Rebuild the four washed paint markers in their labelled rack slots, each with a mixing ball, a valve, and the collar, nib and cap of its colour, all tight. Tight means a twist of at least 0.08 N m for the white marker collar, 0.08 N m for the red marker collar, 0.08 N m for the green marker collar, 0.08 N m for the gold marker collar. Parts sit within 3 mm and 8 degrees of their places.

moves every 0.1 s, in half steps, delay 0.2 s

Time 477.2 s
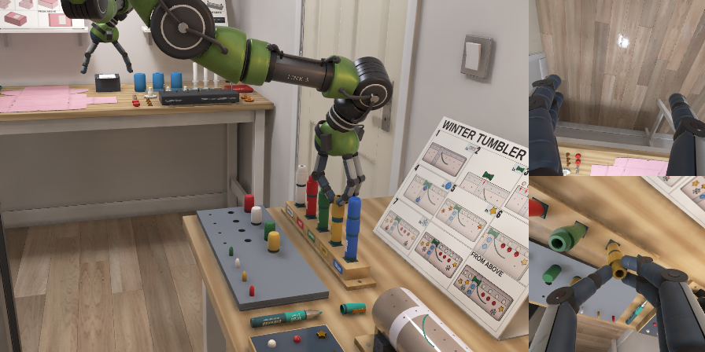C519 R538598504507600493575490435008t500487645i512513646m488512646e466516483 L372568715500600500406500465126t500575645i512426647m488426647e382511635

R501500498501548498500t500508497
R501500498500548500500t500506498i500491496m500493497
R501500498500548500500t500507497
R501500498500548500500t500506498
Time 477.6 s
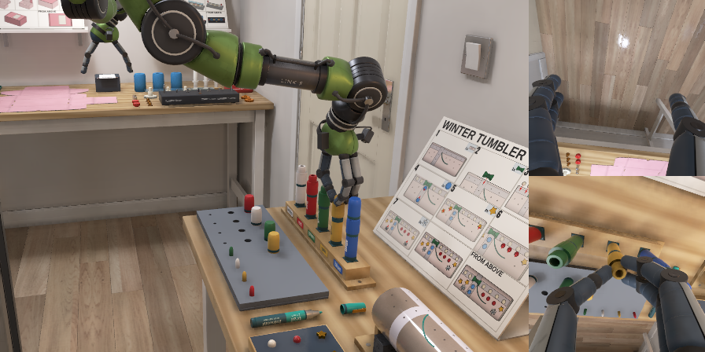C519 R538598504505599491554490416008t500487645i512513646m488512646e462518482 L372568715500600500406500465126t500575645i512426647m488426647e382511635

R501500498501548498500
R501500498501548498500
R501500498501548498500i500492497
R499500497500548500500
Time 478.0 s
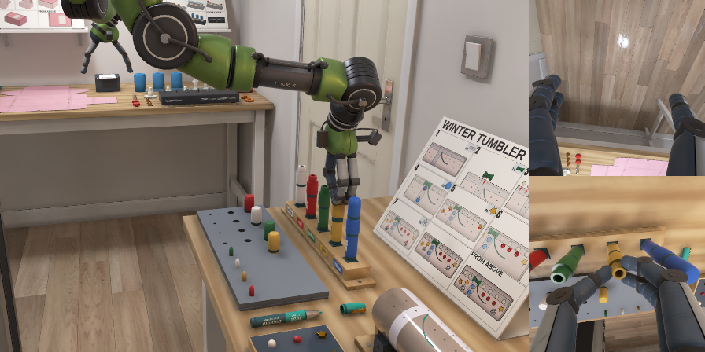C519 R538598505502599490527490404008t500487645i512513646m488512646e459520481 L372568715500600500406500465126t500575645i512426647m488426647e382511635

R501500498500548500500
R501500498500548500500
R501500498501548498500
R502500496501548498500
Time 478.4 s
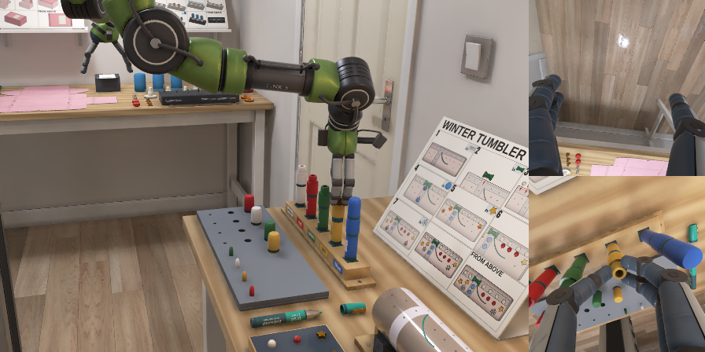C519 R539598505499599490498490401008t500487645i512513646m488512646e455522480 L372568715500600500406500465126t500575645i512426647m488426647e382511635

R502500496501548498500
R500500496500548500500
R499500497500548500500
R499500497500548500500
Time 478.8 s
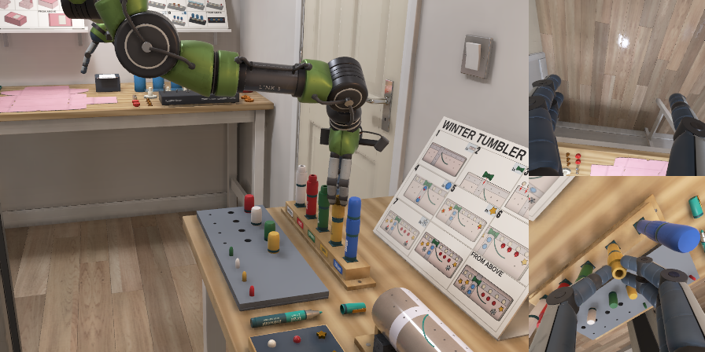C519 R539598505496599491470490405008t500487645i512513646m488512646e452523480 L372568715500600500406500465126t500575645i512426647m488426647e382511635

R501500498501548498500
R501500498501548498500
R502500496500548500500t500507498i500491497
R500500496500548500500t500506498i500492497m500494498
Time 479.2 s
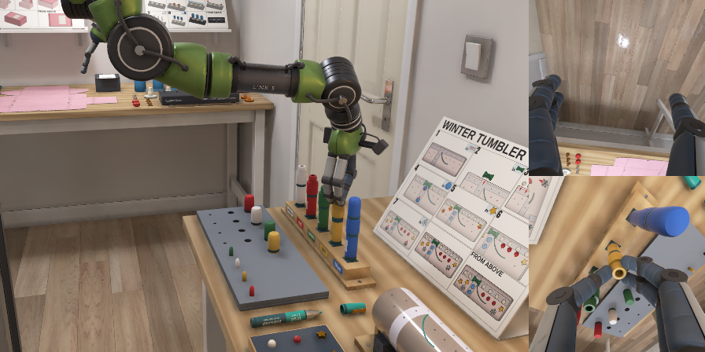C519 R539598505494599492444490418008t500487645i512513646m488512646e449524480 L372568715500600500406500465126t500575645i512426647m488426647e382511635

R500500496498548499500
R499500497498548499500
R499500497500546500500t500507497
R499500497501540498500
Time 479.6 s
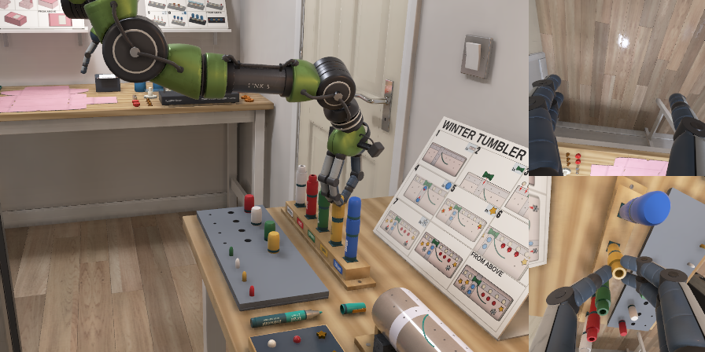C519 R539598505492599494423490438008t500487645i512513646m488512646e447525481 L372568715500600500406500465126t500575645i512426647m488426647e382511635

R500500496501530498500t500506498
R500500496500518500500
hold
hold
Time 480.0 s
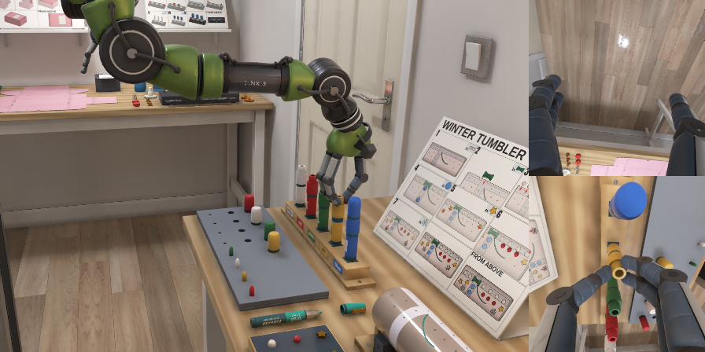C519 R539598505491600496410490458008t500487645i512513646m488512646e445526481 L372568715500600500406500465126t500575645i512426647m488426647e382511635

hold
Rt500505498i500494497m500495498
R497498497501500498500t500502499i500498499m500498499
R495498496505500489500t500499500i500501500m500501500
R492498494508498482500t500498500i500502500m500502500
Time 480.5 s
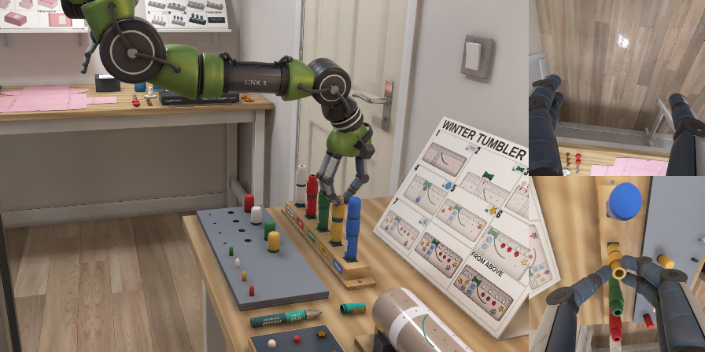C519 R539598505490599497408490462008t500487645i512513646m488512646e446525481 L372568715500600500406500465126t500575645i512426647m488426647e382511635

R492498494508486482500t500496500i500504500m500504500
R495496496505468489500t500495500i500505500m500505500
R499498497502446496500t500491500i500508500m500509500
R500498500501426498500
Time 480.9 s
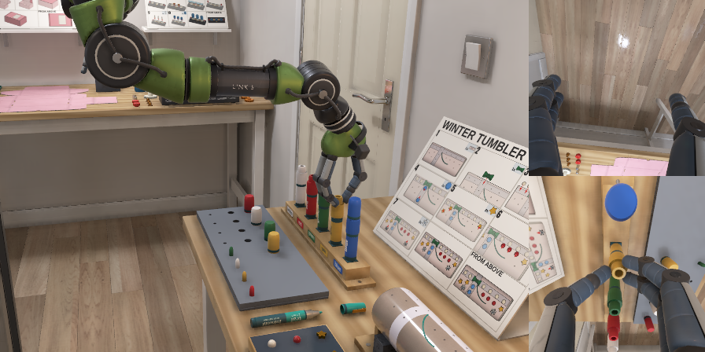C519 R539598504499600500410499457014t500484645i512515646m488514646e440527480 L372568715500600500406500465126t500575645i512426647m488426647e382511635

R501500498502416501500
R501500498502410501500
R499498497502410501500
R499498497501410498500
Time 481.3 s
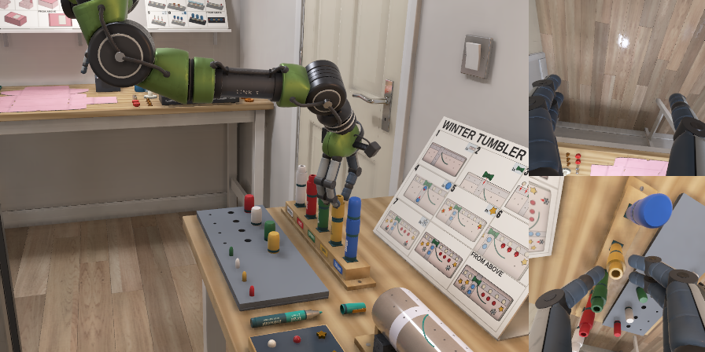C519 R539598504500600500435500424029t500476645i512522646m488522646e442527479 L372568715500600500406500465126t500575645i512426647m488426647e382511635

R499498497502410501500
R499498497502410501500
R501498498502410501500
R499498497500410500500
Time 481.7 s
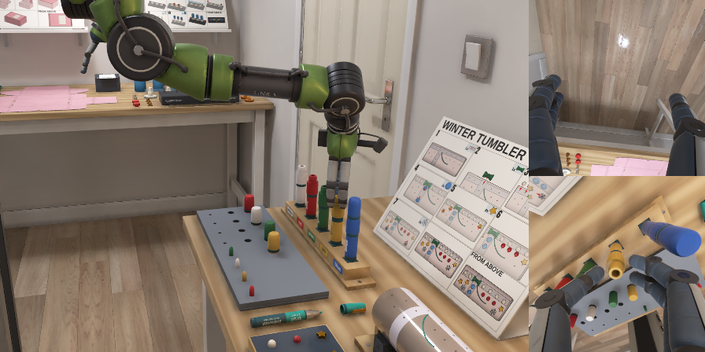C519 R538598504500600500484500401029t500476645i512523646m488522646e450524478 L372568715500600500406500465126t500575645i512426647m488426647e382511635

R499498497500410500500
R499498497500410500500
R499498497499410502500
R499498497499410502500
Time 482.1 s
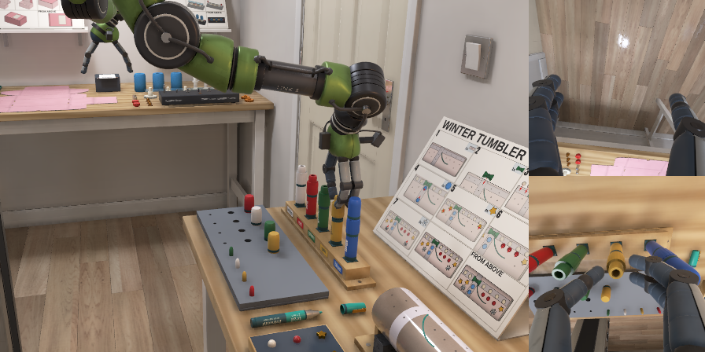C519 R539598504500600500538500407029t500476645i512523646m488522646e461519479 L372568715500600500406500465126t500575645i512426647m488426647e382511635

R501498498499412502500
R499498497501412503500
R498498499502410501500
R498498499500410500500
